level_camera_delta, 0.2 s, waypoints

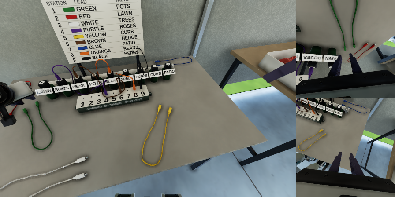R 368 223 278, -15 94 31, 90 0 43, 32. L -530 403 335, -44 73 52, -76 0 -65, 32. Base. Head 0 50. Camera 492, 0 76 65, 100 0 0

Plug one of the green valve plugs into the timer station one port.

R500500500 L495526506503505502500 E501500
